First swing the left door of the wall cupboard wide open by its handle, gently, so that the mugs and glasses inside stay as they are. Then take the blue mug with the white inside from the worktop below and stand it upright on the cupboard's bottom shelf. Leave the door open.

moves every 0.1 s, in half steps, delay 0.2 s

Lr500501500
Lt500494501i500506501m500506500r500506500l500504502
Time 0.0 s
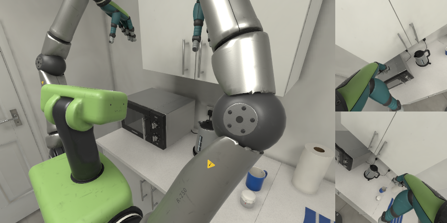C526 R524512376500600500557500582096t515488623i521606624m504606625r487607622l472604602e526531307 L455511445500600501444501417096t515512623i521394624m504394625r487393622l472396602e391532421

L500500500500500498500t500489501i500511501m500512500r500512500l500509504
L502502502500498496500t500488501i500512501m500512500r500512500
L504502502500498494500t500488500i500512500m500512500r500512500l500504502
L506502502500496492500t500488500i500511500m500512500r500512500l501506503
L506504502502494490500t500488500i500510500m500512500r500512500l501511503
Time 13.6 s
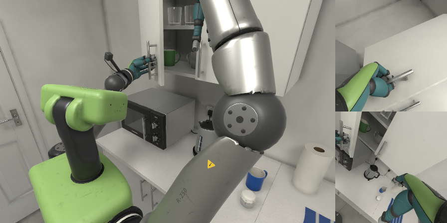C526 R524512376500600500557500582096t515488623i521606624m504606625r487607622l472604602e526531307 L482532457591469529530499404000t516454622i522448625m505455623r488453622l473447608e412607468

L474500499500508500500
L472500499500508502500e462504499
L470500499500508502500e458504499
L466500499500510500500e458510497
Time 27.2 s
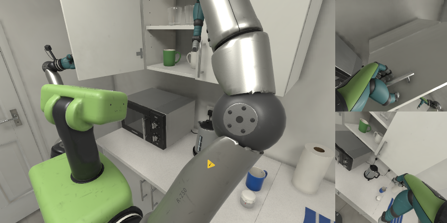C526 R524512376500600500557500582096t515488623i521606624m504606625r487607622l472604602e526531307 L388532492571469437433499426043t515482624i521424625m504424626r487424622l473422610e371613460

L473504525t500516500i500484500m500484500r500485500l500486497
L465508531500496500500t500517500i499486500m500483500r500483500l499486495
L461514535500492500500t500516499i500484499m500483500r500483500l499487494
L467534531500486500500t500512498i500488498m500488499r500490499e490502494
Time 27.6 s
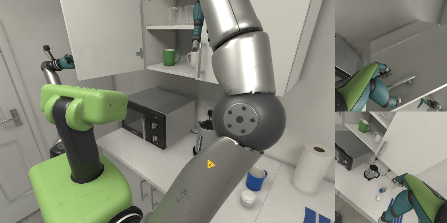C526 R524512376500600500557500582096t515488623i521606624m504606625r487607622l472604602e526531307 L382533497571469437433499426073t515497625i521409626m504409626r487409622l473407608e368608458

L477554525500482500500r500494499l500496498e498540500
L486566516500482500500t500503499e508564504
L490570506500482500500m500499500l500499500
L496572502500482502500
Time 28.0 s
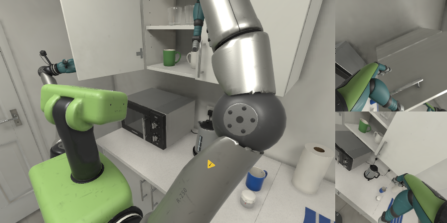C526 R524512376500600500557500582096t515488623i521606624m504606625r487607622l472604602e526531307 L376542503578469445442499419096t515511623i521398625m504394625r487394621l472396603e365609457

L502580500500482502500e524584495
L510590498502480502500e514600482
L514596494502480504500e505606468
L520594492502482504500e503602460
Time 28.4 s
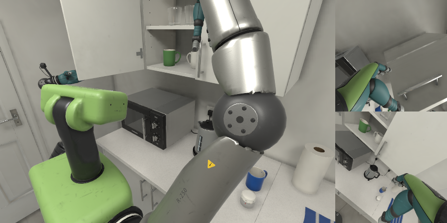C526 R524512376500600500557500582096t515488623i521606624m504606625r487607622l472604602e526531307 L376559504585470457454498411096t515512623i521399626m504393625r487394621l472397603e370626458

L534590487504484506500e517594462
L548582485504488508500
L560570481502490506500
L569560476502492506500
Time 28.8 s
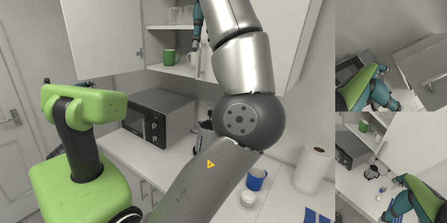C526 R524512376500600500557500582096t515488623i521606624m504606625r487607622l472604602e526531307 L382579502591473469467499406096t515512623i521399626m504393625r487394621l472397603e373648450

L577550474502492508500
L581544472502494508500
L581536470502498508500
L581528468502498508500
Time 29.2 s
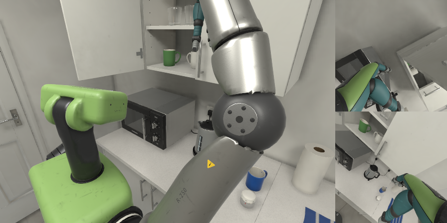C526 R524512376500600500557500582096t515488623i521606624m504606625r487607622l472604602e526531307 L398591497594479475474499403096t515512623i521399626m504393625r487394621l472397603e383664443

L585522466502500510500
L585516466502502510500
L587512466502502510500e536522481
L589508464504502510500
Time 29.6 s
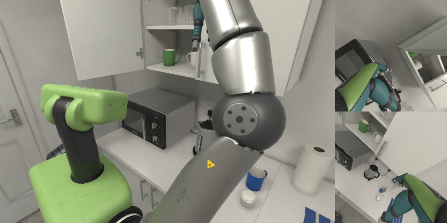C526 R524512376500600500557500582096t515488623i521606624m504606625r487607622l472604602e526531307 L416598490596485476475498403096t515512623i521399626m504393625r487394621l472397603e392673436

L591506462504502510500
L589506462502502510500
L593508460502504512500
L591508460502504510500e528510487
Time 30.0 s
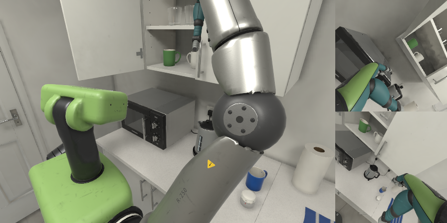C526 R524512376500600500557500582096t515488623i521606624m504606625r487607622l472604602e526531307 L436600482596493474474499403096t515512623i521399626m504393625r487394621l472397603e399678432

L591508460502502510500e532510487
L589508460502500510500e530510487
L585510460504500508500
L585512458502500508500
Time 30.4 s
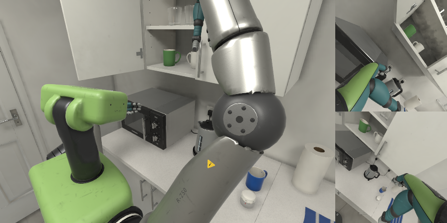C526 R524512376500600500557500582096t515488623i521606624m504606625r487607622l472604602e526531307 L456602473596501472472499404096t515512623i521399626m504393625r487394621l472397603e405681429

L585514456502500508500
L585516454502500508500
L585516454502498508500e542508481
L585518454502498508500
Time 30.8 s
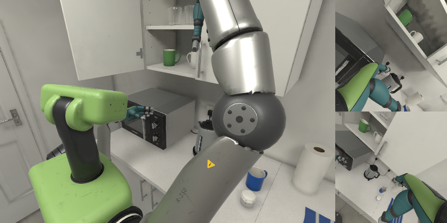C526 R524512376500600500557500582096t515488623i521606624m504606625r487607622l472604602e526531307 L475605463596507472472499404096t515512623i521398626m504393625r487394621l472397603e411682426

L585520454502498506500
L583524454502496506500e512506486
L583524456502496506500e504502494
L581526458500498506500e506498502
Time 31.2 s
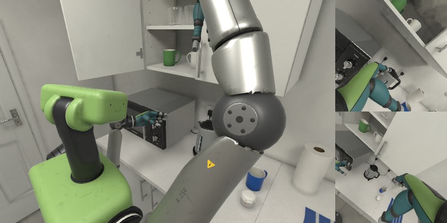C526 R524512376500600500557500582096t515488623i521606624m504606625r487607622l472604602e526531307 L493609453596513474474499403096t515512623i521398626m504393625r487393621l472397603e420684421

L581530460500498506500e516500496
L581534464502496506500e514498498
L581538468502496504500e508496506
L581544470500494504500e510496506
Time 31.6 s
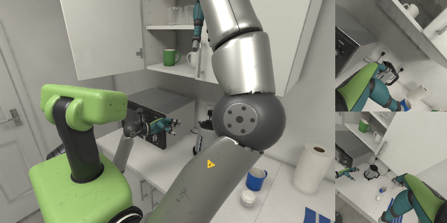C526 R524512376500600500557500582096t515488623i521606624m504606625r487607622l472604602e526531307 L511616444596517477476499403096t515512623i521398626m504393625r487393621l472397603e421684420

L579546472500494504500e514494506
L581548472500496504500e518490510
L581548474500496504500e524490509
L579548474500496504500e528486511
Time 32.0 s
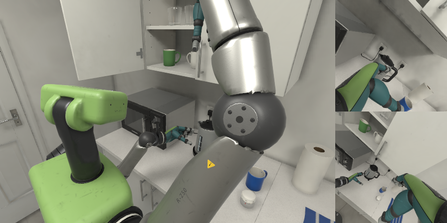C526 R524512376500600500557500582096t515488623i521606624m504606625r487607622l472604602e526531307 L529625438596521481480499402096t515512623i521398625m504393625r487393621l472397603e424683421

L581546474e532484513
L581546474500498502500e535476521
L581550474500496504500e537468529
L580552478e542474515
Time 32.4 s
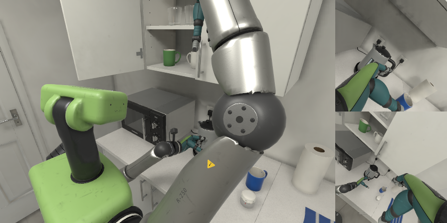C526 R524512376500600500557500582096t515488623i521606624m504606625r487607622l472604602e526531307 L547636432596523483483499402096t515512623i521398625m504393625r487393621l472397603e430681423

L578552480502498502500e546488487
L574550480e547498469
L570548480500498502500e547498465
L564546485
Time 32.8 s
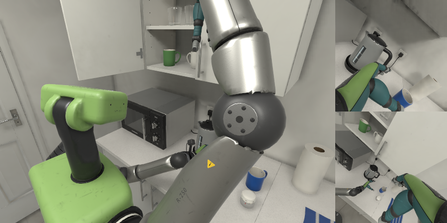C526 R524512376500600500557500582096t515488623i521606624m504606625r487607622l472604602e526531307 L564647427596525485485499401096t515512623i521398625m504393625r487393621l472397603e439676425

L556540489
L546534491500498502500
L538530493
L534526495e522486499
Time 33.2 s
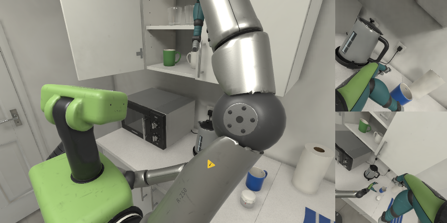C526 R524512376500600500557500582096t515488623i521606624m504606625r487607622l472604602e526531307 L578656424596525486485499401096t515512623i521398625m504393625r487393621l472397603e448675418

L526518497e516482514
L516514502e512486512
L508508500
hold
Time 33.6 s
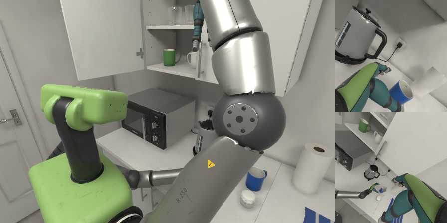C526 R524512376500600500557500582096t515488623i521606624m504606625r487607622l472604602e526531307 L584661423596526486486499401096t515512623i521398625m504393625r487393621l472397603e454673416

hold
hold
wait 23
L504502500
L508504500
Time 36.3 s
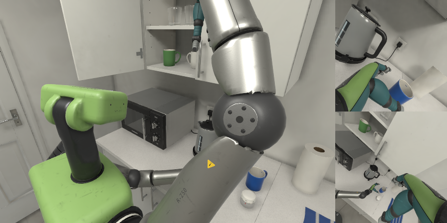C526 R524512376500600500557500582096t515488623i521606624m504606625r487607622l472604602e526531307 L585662423596526486486499401096t515512623i521397625m504393625r487393621l472397603e454672417

L516506500e512490502
L522508497e516484506
L528512497e522478507
L532516497e526472509
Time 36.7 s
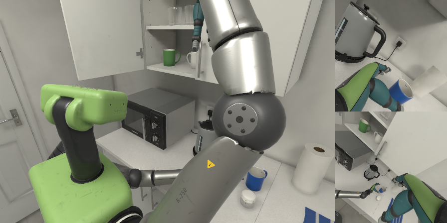C526 R524512376500600500557500582096t515488623i521606624m504606625r487607622l472604602e526531307 L587663423596526486486499401096t515512623i521397625m504393625r487393621l472397603e456671417

L532516497e528470509
L532516495e528470505
L532514495e530468503
L532514495e530468499
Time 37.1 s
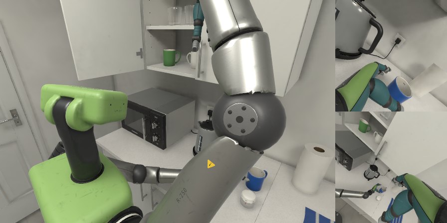C526 R524512376500600500557500582096t515488623i521606624m504606625r487607622l472604602e526531307 L594666422596526486486499401096t515512623i521397625m504393625r487393621l472397603e461665418

L532514495e532466495
L534514493e534466491
L534514495e534466487
L532512497e534466483
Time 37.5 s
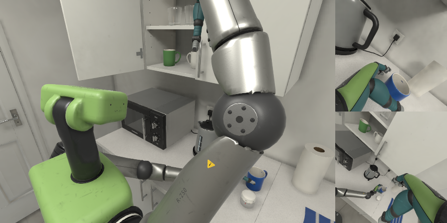C526 R524512376500600500557500582096t515488623i521606624m504606625r487607622l472604602e526531307 L601669421596526486486499401096t515512623i521397625m504393625r487393621l472397603e468658418

L528512497e530470481
L524510499e526476479
L516506498
L508504498
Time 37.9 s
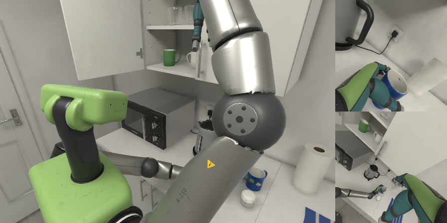C526 R524512376500600500557500582096t515488623i521606624m504606625r487607622l472604602e526531307 L608672420596526486486499401096t515512623i521397625m504393625r487393621l472397603e476651414

hold
hold
hold
hold
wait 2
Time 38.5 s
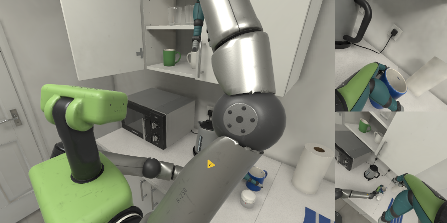C526 R524512376500600500557500582096t515488623i521606624m504606625r487607622l472604602e526531307 L610673420596526486486499401096t515512623i521396625m504393625r487393621l472397603e478649411

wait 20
Lt500492501i500502500m500503500r500503500l500502501
Lt500490501i500505500m500505500r500506500l500504502
Lt500491501i500503500m500506500l500504502
Lt500493500i500495498m500506500r500506500l500505502
Lt500493500i500493498m500506500r500506500l500505502
Lt500498500m500506500r500506500l500506502
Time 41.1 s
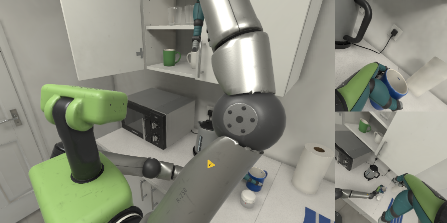C526 R524512376500600500557500582096t515488623i521606624m504606625r487607622l472604602e526531307 L610673420596526486486499401087t515503624i521403627m504398625r487399621l473403606e478649411

Lm500505500r500506500l499506501
Lm500505500r500506500l499503500
Lm500505500r500506500l499496499
Lm500505500r500506500
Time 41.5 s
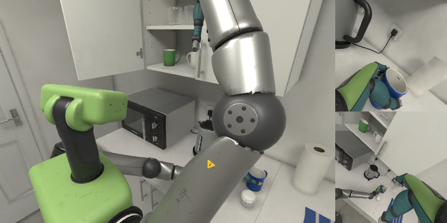C526 R524512376500600500557500582096t515488623i521606624m504606625r487607622l472604602e526531307 L610673420596526486486499401083t515499624i521398625m504406625r487406621l473414610e478649411

Lm500505500r500506500
Lt500493501i500501500m500501500r500497500l500495498
Lt500481501i500507502m500502500r500495500
Lt501470499i500511503m500505500
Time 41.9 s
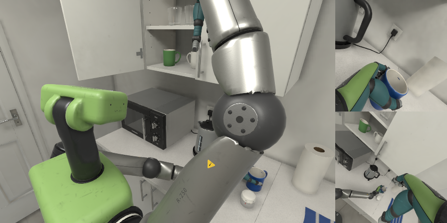C526 R524512376500600500557500582096t515488623i521606624m504606625r487607622l472604602e526531307 L610673420596526486486499401082t515501624i521397625m504411625r487412621l472410609e478649411

Lt502469497i500511502m500510499r501500500
Lt501472497m500512499r501503500
Lt501472497i500510502m500513499r500505500
L500500502r500504500
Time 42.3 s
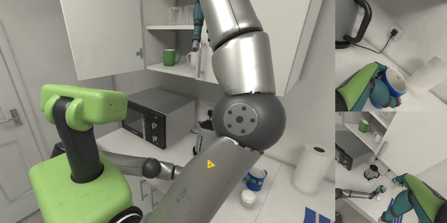C526 R524512376500600500557500582096t515488623i521606624m504606625r487607622l472604602e526531307 L610673420596526486486499401074t515495625i521403627m504409625r487408621l473409609e478649411

Lr500502500
Lr500500501
hold
Lr500502500
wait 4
L500494500
L500488500e500490510
L500480500e500484518
L498476498e498486520
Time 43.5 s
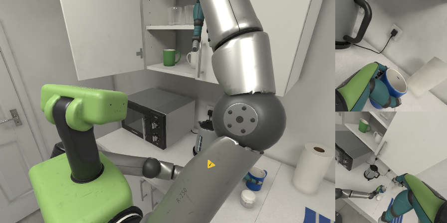C526 R524512376500600500557500582096t515488623i521606624m504606625r487607622l472604602e526531307 L610673420596526487486499401074t515495625i521403627m504410625r487409621l473409608e478649411

L496472500e496490520
L494468498
L492462500
L490456500
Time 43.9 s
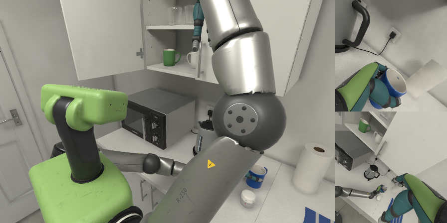C526 R524512376500600500557500582096t515488623i521606624m504606625r487607622l472604602e526531307 L609667420596526486486499401074t514495625i521403627m504410625r487409621l473408608e478646415

L486450500e491478536
L482448500e491466544
L476446503e485472544
L468444505e479482543
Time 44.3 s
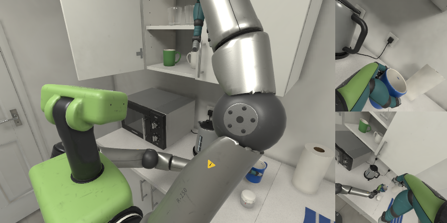C526 R524512376500600500557500582096t515488623i521606624m504606625r487607622l472604602e526531307 L606658420596526487486499401074t514495625i521403627m504410625r487409621l473408608e476644421

L460444507500498500500e475492539
L454444507t503471497i499510502r500501500e471498537
L448440509500498500500e467496541
L442438513500496500500e467488543
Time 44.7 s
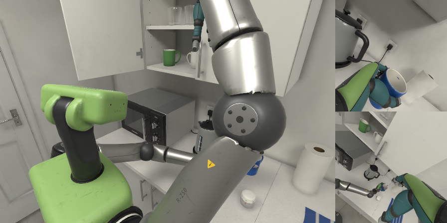C526 R524512376500600500557500582096t515488623i521606624m504606625r487607622l472604602e526531307 L599646421596526488487499401074t514495625i521403627m504410625r487409621l473408608e472640430

L440438513500496500500e467484541
L440438513500496498500e467482539
L438438513500494498500e467482537
L436440515500494500500e467482535
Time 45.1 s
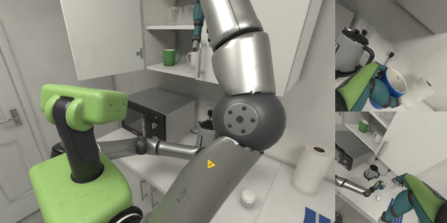C526 R524512376500600500557500582096t515488623i521606624m504606625r487607622l472604602e526531307 L586633424596527490490499400074t515495625i520403627m503410625r487409621l473408608e465638439

L434440518500494500500e465482535
L436442517500494500500e467480533
L438444517500494500500e469474531
L436444519500494500500e467464533
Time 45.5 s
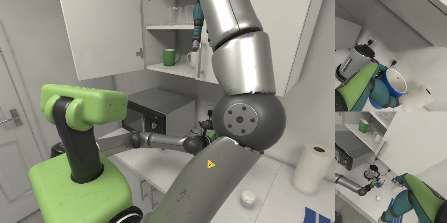C526 R524512376500600500557500582096t515488623i521606624m504606625r487607622l472604602e526531307 L572620427596526494495499400074t515495625i520403627m503410625r487409621l473408608e457634447

L432448522500492500500e463466533
L429446526502492498500e461472529
L429448526502492500500e461476527
L431450526500490500500e463476523
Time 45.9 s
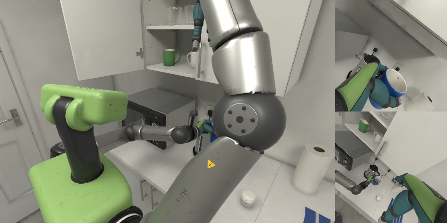C526 R524512376500600500557500582096t515488623i521606624m504606625r487607622l472604602e526531307 L558609432596526500500499400074t515495625i520403627m503410625r487409621l473408608e450627454

L433448528500490500500e462476521
L437448529500490500500e462476519
L437450533500490500500e460474519
L435446536500490500500e458472519
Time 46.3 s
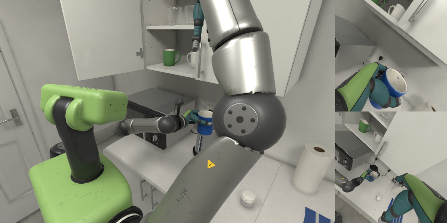C526 R524512376500600500557500582096t515488623i521606624m504606625r487607622l472604602e526531307 L543598438596527506506499400074t515495625i520403627m503410625r487409621l473408608e441622460

L437444537500490500500e458472517
L441444537500490500500e458470515
L443444539500490500500e458470513
L445446539500490500500e460472511
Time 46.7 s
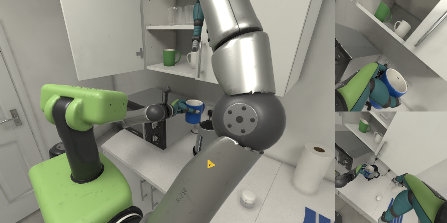C526 R524512376500600500557500582096t515488623i521606624m504606625r487607622l472604602e526531307 L529587446596526513514499401074t515495625i520403627m503410625r487409621l473408608e433616464

L447448539500490500500e462474509
L445446539500490500500e462474507
L447448539500490500500e464476507
L451450539500490500500e466476505
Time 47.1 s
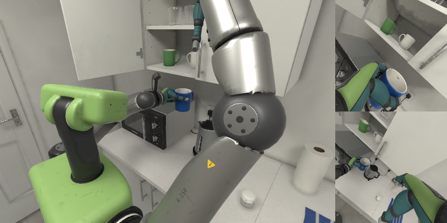C526 R524512376500600500557500582096t515488623i521606624m504606625r487607622l472604602e526531307 L517575455594527520521499402074t515495625i520403627m503410625r487409621l473408608e424610466

L455454535500492500500i501509502m501511499r499501501e468478503
L457454531500492500500e472478503
L459460531500492500500r500503500e474482501
L463464531500492500500e474486501
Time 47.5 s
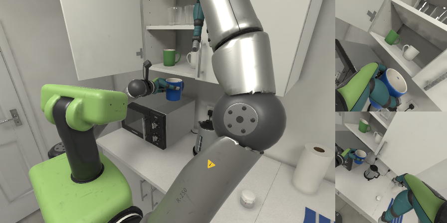C526 R524512376500600500557500582096t515488623i521606624m504606625r487607622l472604602e526531307 L506565463593527526527499404074t515495625i520403627m504410625r487409622l473408608e416605467

L467470529500492498500e478488501
L471472527500492498500r500501500
L475474525500494500500
L476476521500496500500
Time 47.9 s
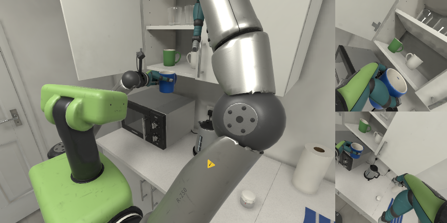C526 R524512376500600500557500582096t515488623i521606624m504606625r487607622l472604602e526531307 L498557470591526531533499406074t515495625i521403627m504410625r487409622l473408608e411602468

L480478516502496500500
L482482514502496500500
L486486512500496500500
L490490508
